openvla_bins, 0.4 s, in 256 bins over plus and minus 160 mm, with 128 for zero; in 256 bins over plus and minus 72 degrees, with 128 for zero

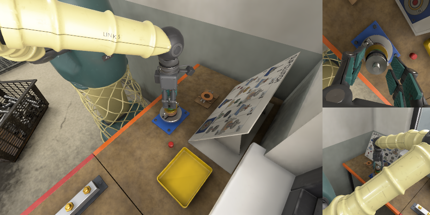R 35 -36 594, 7 61 79, -13 79 -60, 56. Base. Camera 588, -7 -61 -79

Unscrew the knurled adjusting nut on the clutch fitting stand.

128 128 128 131 156 165 126 128 128 128
